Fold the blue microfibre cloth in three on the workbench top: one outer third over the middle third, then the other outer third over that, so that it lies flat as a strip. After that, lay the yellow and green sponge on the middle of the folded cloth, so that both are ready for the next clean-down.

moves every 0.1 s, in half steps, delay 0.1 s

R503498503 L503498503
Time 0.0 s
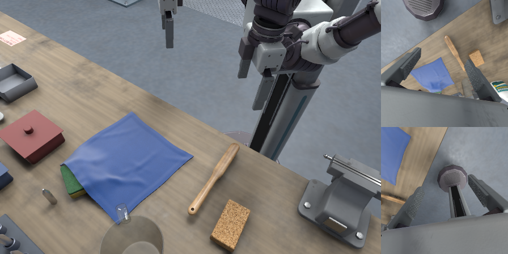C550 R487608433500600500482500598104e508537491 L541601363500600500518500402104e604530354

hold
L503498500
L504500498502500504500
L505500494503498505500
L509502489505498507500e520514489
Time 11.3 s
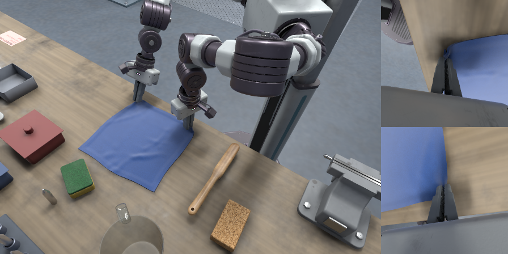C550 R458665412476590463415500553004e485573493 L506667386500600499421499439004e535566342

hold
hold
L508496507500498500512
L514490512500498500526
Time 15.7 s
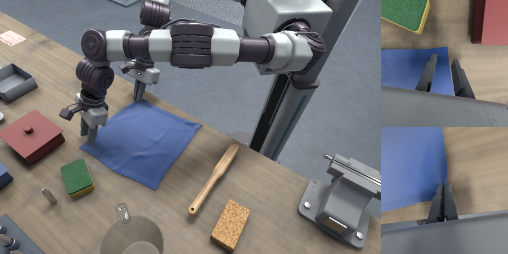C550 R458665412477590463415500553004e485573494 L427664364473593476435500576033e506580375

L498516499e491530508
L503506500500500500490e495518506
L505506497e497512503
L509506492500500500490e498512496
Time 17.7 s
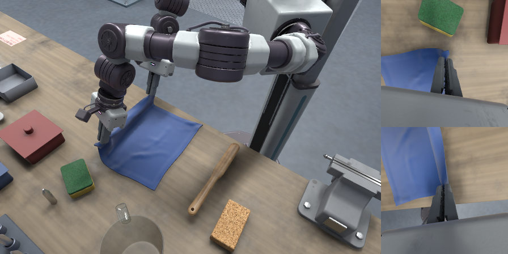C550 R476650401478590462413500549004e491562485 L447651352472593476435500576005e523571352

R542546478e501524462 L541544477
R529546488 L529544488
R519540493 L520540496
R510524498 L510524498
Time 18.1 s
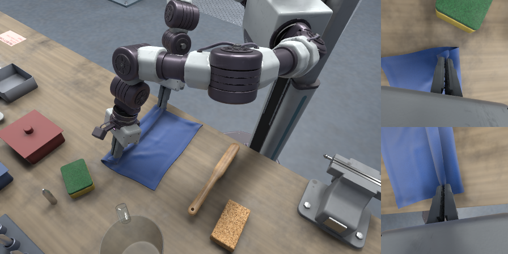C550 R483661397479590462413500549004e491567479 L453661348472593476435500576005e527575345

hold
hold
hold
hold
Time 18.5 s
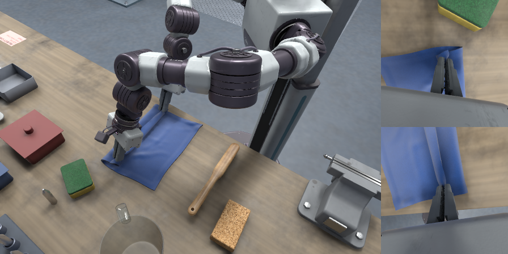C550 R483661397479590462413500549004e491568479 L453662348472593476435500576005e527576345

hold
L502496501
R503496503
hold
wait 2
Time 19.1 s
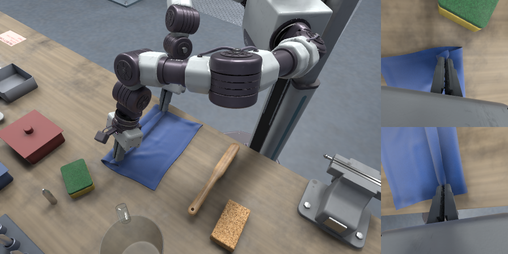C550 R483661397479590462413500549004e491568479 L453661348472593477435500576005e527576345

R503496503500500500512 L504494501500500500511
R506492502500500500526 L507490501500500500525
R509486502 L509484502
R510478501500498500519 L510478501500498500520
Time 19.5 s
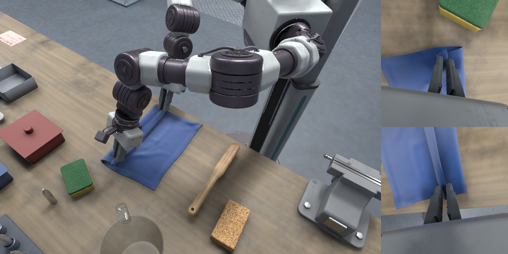C550 R483660397479590462413500549019e492567479 L454661347472593477435500576018e528575344

R518460497499496502500 L518458494501494498500
R532444491497490500500 L532442485503490497500
R560454480494480500500e513472500 L557452470507482495500e534464485
R583472471492472503500e511484491 L580474456511474491500e545470475
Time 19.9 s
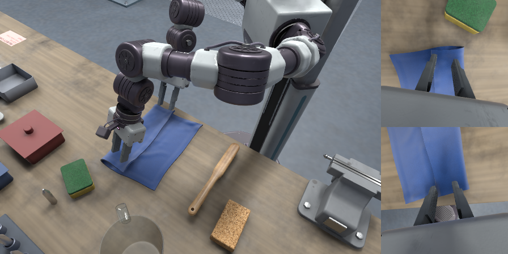C550 R488652395480589459410501544034e494561480 L458652345475594477431499573034e533570342

R597490465489468504500e509500481 L591490447512468489500e550488467
R594502465489468504500e506510478 L590504445511468491500e547498467
R581522470489472504500 L577526453508472491500e539504473
R564536478492480503500 L560542467507478492500e524516478
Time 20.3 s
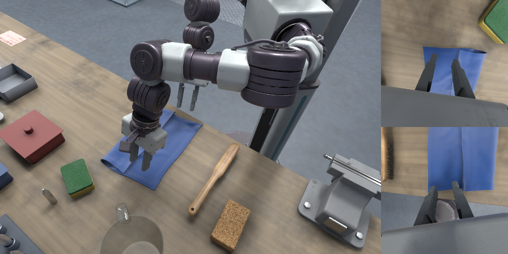C550 R509652387489585449402500521034e496562475 L478652333486597480416499554034e544568335

R536528489494488500500 L534532485504486495500
R514510499 L512512495
R502500504
hold
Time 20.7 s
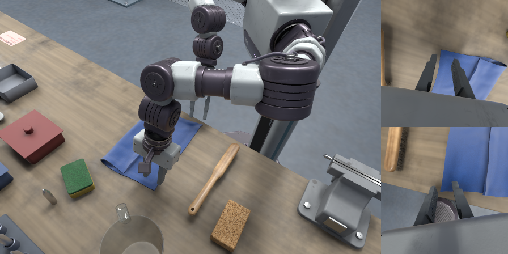C550 R513655386492584446401500516034e495565473 L483657330489598482413500549034e546570333

hold
hold
hold
R503498500
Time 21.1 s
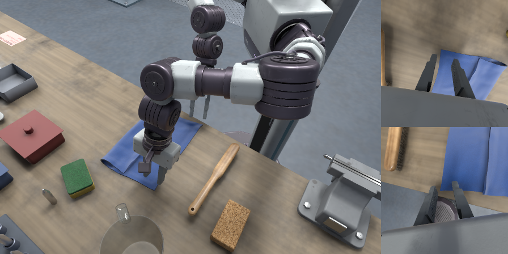C550 R513656386492584446401500516034e495565473 L483657330489598482413500549034e546570333

L502498504
R503498503
hold
hold
R498512493 L500512503
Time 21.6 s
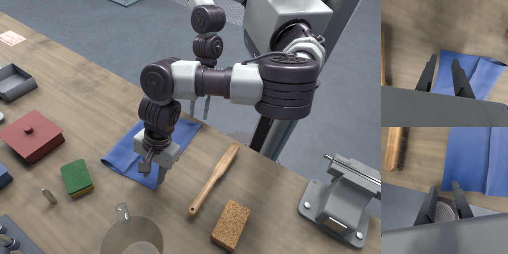C550 R514656386492584446401500516034e495565472 L483657330489598482413500549034e546570333

R496526483 L500524503
R497532479 L502530501
R497528485 L502528501
R501524490 L503524503
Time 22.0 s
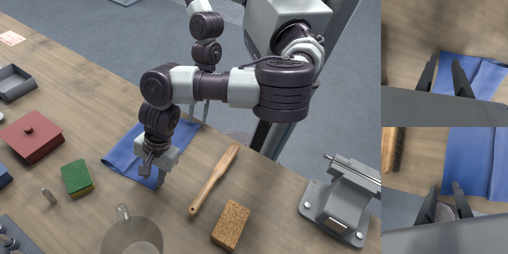C550 R513661382492584446401501516034e495571469 L482662330490598482413500549034e545573332

R502520494 L502518504
R500510497 L503510503
R500506500500500500490 L502504501500500500489
R496508502 L497504503
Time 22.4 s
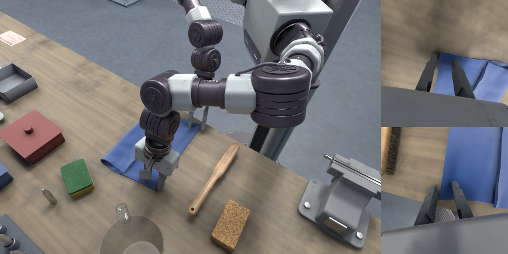C550 R513664381491584446401500516033e495573467 L482665331489598481413500549033e545574332

R492508501500500500490 L493506505498500499478
R490508502500500500490 L490506505
R490508502501500498490 L492504506500500500490
R490510502501500498491 L492504506500500500494
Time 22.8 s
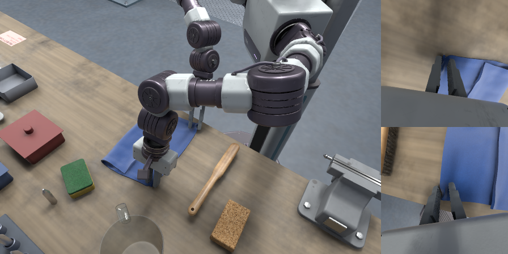C550 R510664380491583446401500516012e494574468 L480666332490598481413500549009e542575333

R492508501501500498494 L492504506
R496508502 L493504505
hold
hold
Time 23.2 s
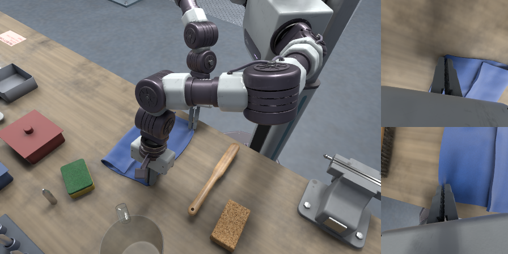C550 R509665380491584446401500516005e493574468 L479666332490598481413500549004e541575334

hold
R494482510e502480510 L496478505500500500490
R487456518 L489452509
R481436526 L479434519
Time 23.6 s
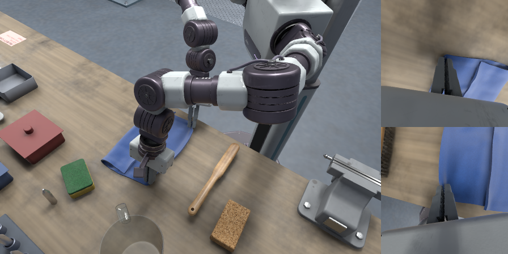C550 R507661381491584446401500516004e494570471 L478662332489598482413500549004e541573335

R474434530 L469432526
R458442533 L456440533
R446454532 L444454534
R437480533e486494546 L437480536e438490560
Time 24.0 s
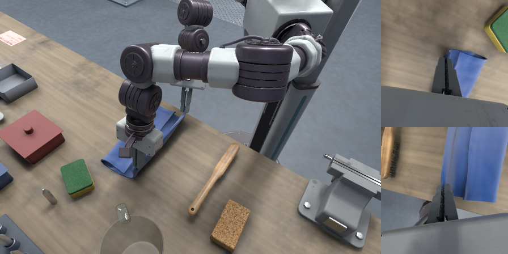C550 R499649388491584446401500516004e492564481 L469650338490598481413500549003e534567343

R436506534 L433506537e434504562
R446528532 L443528532
R456538526 L454538526
R472542518 L472542518
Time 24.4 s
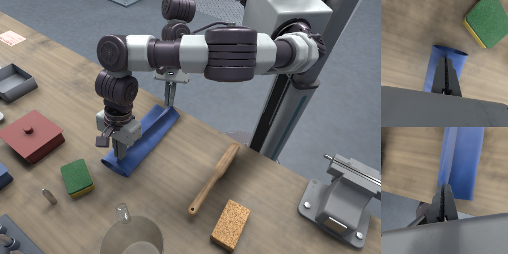C550 R487653394492584446401501516004e488567489 L456655345490598481413501549003e522569354

R484540513 L484538513
R493524508 L495522506
hold
hold
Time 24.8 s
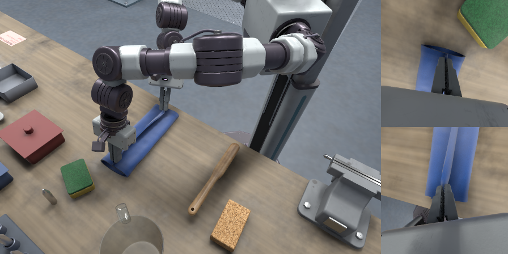C550 R484659395492584446401500516004e486572490 L453660346490598481413500549003e519573355

hold
L503498503
hold
R502498504500500500512 L502496504500500500513
R500494506 L500492506
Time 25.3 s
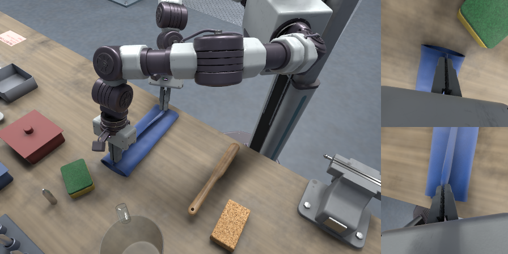C550 R484659395491584446401500516005e486572490 L453660346490598481413500549003e519573355

R499488507499500502523 L500488506500500500524
R498484509 L500484506
R501468508500500500520 L497468503500502500522
R500444506e513462509 L494444500499506502500
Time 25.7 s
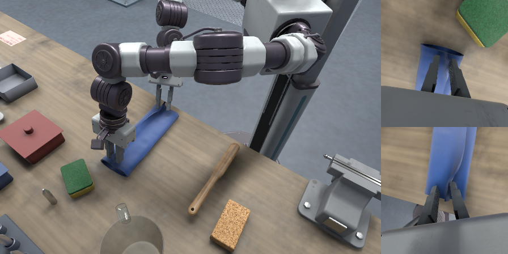C550 R483657396491584446401500516033e486570492 L453658346490598482413500549032e519571356

R501424514503500500518 L490436496497512503517
R501418533506500500500 L479444490496520505500
R500424555507500498519 L472460484495528506518
R495432573510500498500 L463470481492534509500
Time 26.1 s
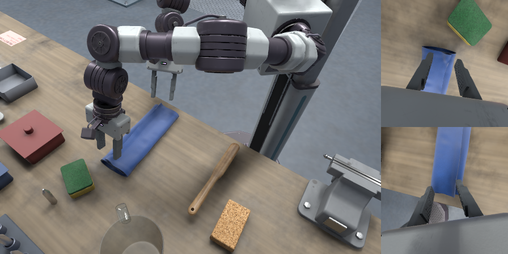C550 R483642401491585448401500516057e490558498 L449646344485597481419499558057e520566358

R495438583513500498517e525448553 L462478480492534509515
R495440585515500497500e531448553 L460482476489532509500
R498444585515500497522e529456552 L461492477491530508522e486522504
R498448585515500497500e528464548 L463506479492526506500e482536503
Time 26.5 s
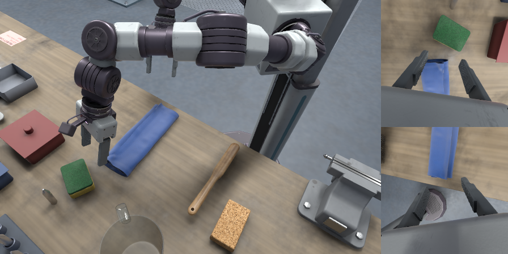C550 R482628419493590457401500517086e496547511 L440642339474594480437499578084e519567359

R496452581514500496518e527468545 L466524478493520505520e479546503
R496460578514500496500 L466538481493516505500e478552507
R497472561511500496500 L476534488496510505500e481542507
R498486533 L491516495497504503500
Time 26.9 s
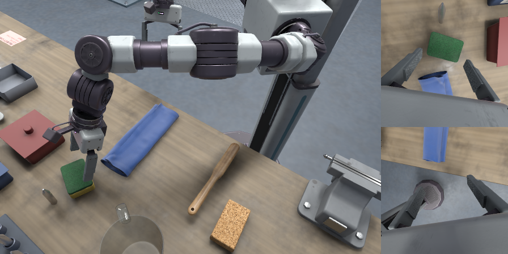C550 R481619433494593465401500517104e502541520 L433648335469593480447500585104e515575359

L500500500
R503500503502498501500
hold
hold
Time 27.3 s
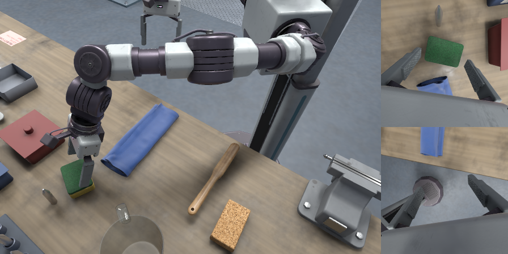C550 R480619435495594466401500516104e503541520 L432650334468593480448501585104e516576359

L503498503
hold
R502498504
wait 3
L498526499
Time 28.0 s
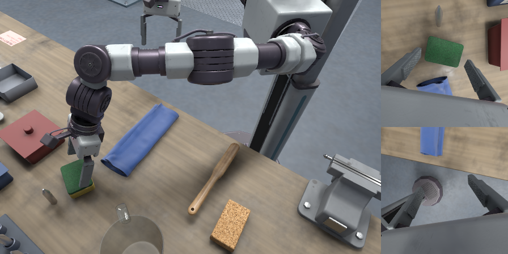C550 R480619436495594466401500516104e503541520 L432650334468593480448501585104e516576359

L492552493e481548510
L492558491e477558512
L492544493e480548514
L497524497e487528512
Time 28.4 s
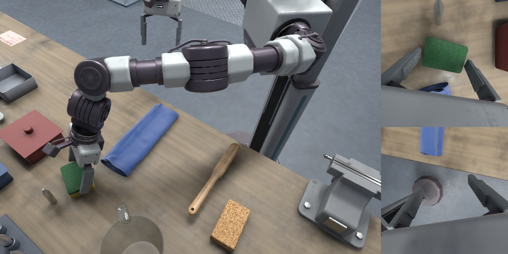C550 R480619436495594466401500516104e502541520 L430659332468593480448500585104e512584360

Le491512513
hold
hold
R500498503
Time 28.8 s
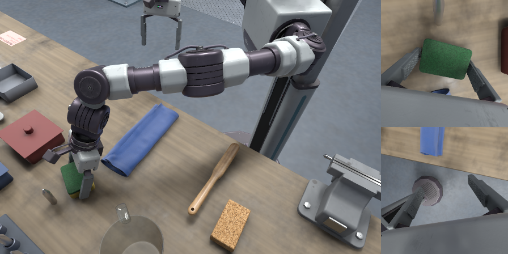C550 R481619436495594466401500516104e503541520 L430661332468593480448501585104e512585360

L503498503500500500481
hold
hold
hold
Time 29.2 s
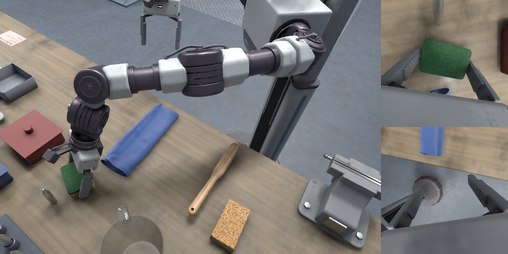C550 R480619436495594466401500516104e503541520 L429661332468593480448500585093e512585360

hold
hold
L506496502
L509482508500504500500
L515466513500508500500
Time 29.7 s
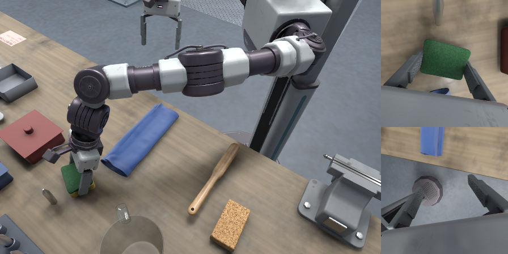C550 R480619436495594466401500516104e503541520 L430660332468593480449500586085e513584360

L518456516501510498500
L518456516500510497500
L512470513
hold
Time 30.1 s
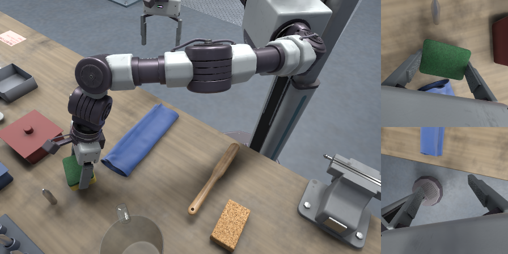C550 R480619436495594466401500516104e503541520 L432653335468593482454501589090e516578357

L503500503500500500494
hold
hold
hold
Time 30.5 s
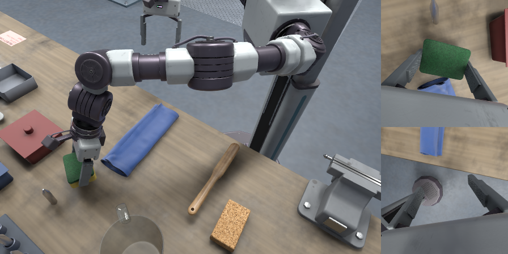C550 R480619436495594467401500516104e503541520 L432652335468593482454501589089e516578357

hold
hold
hold
hold
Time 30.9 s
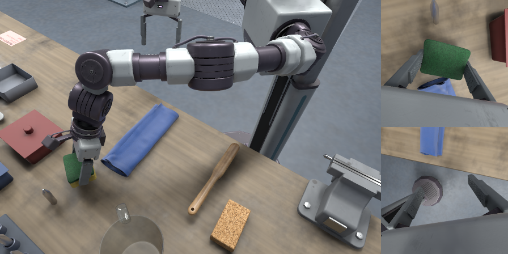C550 R480619436495594466401500516104e503541520 L432652335468593482454501589084e516578357

L505498504
L508496507500502500500
L520490520501514498500
L534482534501528496500
L543478542501536496500
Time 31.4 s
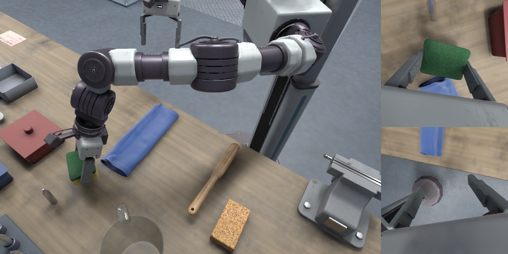C550 R480619436495594466401500516104e503541520 L436650339467594487466501594084e520575353

L546482545501538496500
L547486546501536496500
L546490548503536497500
L546494548503536497500
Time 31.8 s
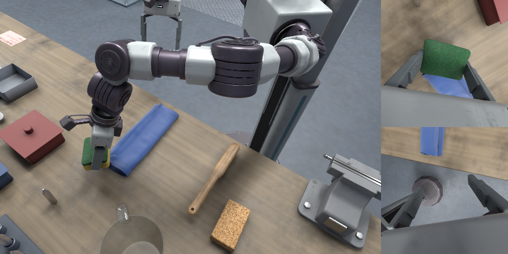C550 R480619436495594466401500516104e503541520 L444648348467594495489501599084e529571345

L546496548501538498500
L545498549503538500500
L546502548503536500500
L544506546502536501500
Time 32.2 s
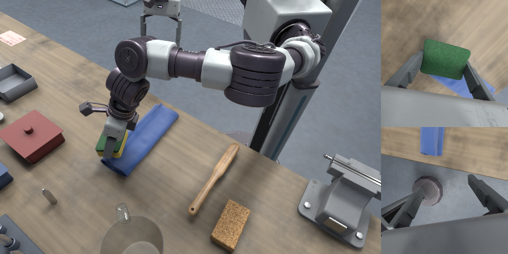C550 R480619436495594466401500516104e503541520 L453648357467594505516500599084e536571339

L544506546502536504500
L546508548502536504500
L548512549502536504500
L544522546502528504500
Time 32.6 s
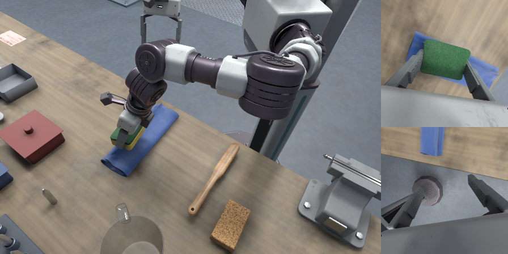C550 R480619436495594466401500516104e503541520 L462650367467593514541501591084e542573334

L540530542502520501500
L526532531
L515530516e496508499
L508520507e494506500
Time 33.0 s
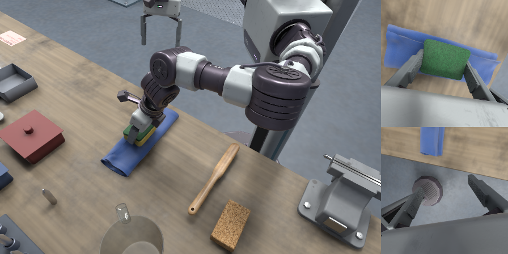C550 R480619436495594466401500516104e503541520 L468657373467593518549501587084e544576332

Le497502500
L503498503
hold
L502498504500502500520
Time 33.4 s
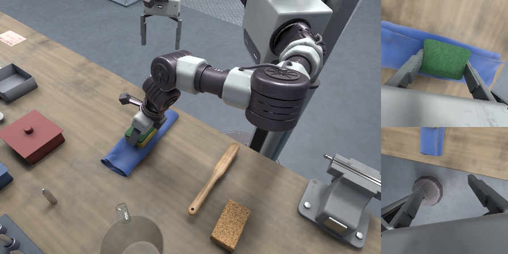C550 R480619436495594467401500516104e502541520 L468658373467593518549500587084e544576332

hold
hold
L502498501
hold
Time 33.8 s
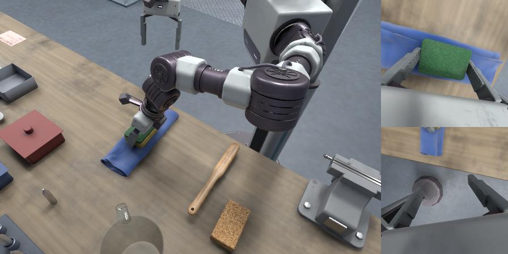C550 R480619436495594466401500516104e502541520 L468658373468593518549500587104e544576332

hold
L502494501
L502472501
L503444503
L506424502
